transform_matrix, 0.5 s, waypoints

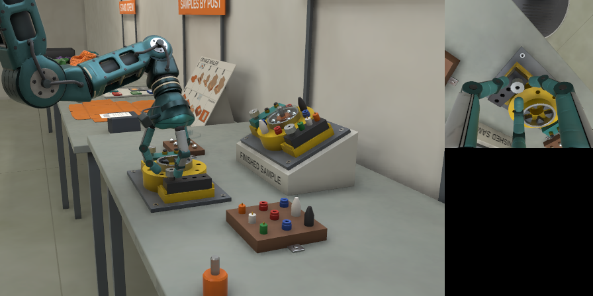R 357 -162 82, 0 1 -100, 47 88 1, 42, tips 0 -29 153, 25 15 152, -25 15 152. Base. Camera -462 -737 400, 84 46 -27, 48 -88 0
matrix: -0.882 0.471 -0.003 0.357 0.471 0.882 0.013 -0.162 0.009 0.010 -1.000 0.082; gripper: 0.042; thumb: 0.000 -0.029 0.153; index: 0.025 0.015 0.152; middle: -0.025 0.015 0.152
base: 0.000 0.000 0.000

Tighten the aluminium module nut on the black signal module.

matrix: -0.955 -0.298 0.000 0.355 -0.298 0.955 0.008 -0.165 -0.002 0.007 -1.000 0.084; thumb: 0.000 -0.029 0.152; middle: -0.026 0.015 0.152
